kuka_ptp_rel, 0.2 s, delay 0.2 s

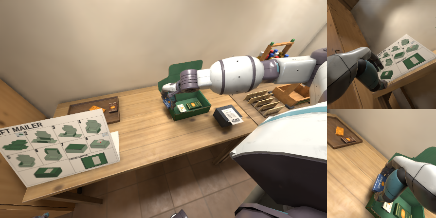R joints 82 81 -81 128 38 -56 68, 580 -368 909, 1 2 -100, 100 -8 1, 64, tips 22 16 153, 30 101 154, 6 101 154. L joints -33 31 9 127 27 25 -1, 386 319 848, 84 -18 -50, -49 11 -86, 44, tips 21 -26 153, 30 -90 155, 6 -90 155. Torso joints 488. Base. Head -35 49. Camera 174 -44 1449, 53 -37 -76, -57 -82 0

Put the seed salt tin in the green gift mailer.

R: PTP_REL {A1 -2.64, A2 0.27, A3 -0.92, A4 -2.92, A5 -3.01, A6 2.24, A7 3.59}
R: GRIP(49.7)
L: PTP_REL {A1 0.10, A2 0.00, A3 -0.02, A4 -0.02, A5 0.02, A6 -0.11, A7 0.00}
L: GRIP(43.9)
